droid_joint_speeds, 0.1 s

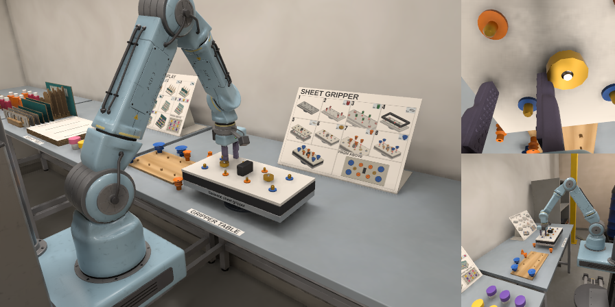R joints 5 27 13 117 -20 42 -87, 499 37 957, 1 0 -100, -100 0 -1, 38. Torso joints 530. Base. Camera -243 -644 1370, 69 62 -37, 66 -75 -4

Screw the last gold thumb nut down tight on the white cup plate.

[0.21, -0.01, 0.00, 0.02, 0.01, -0.02, -0.21, 0.47, 0.000, 0.000, 0.000, 0.00]
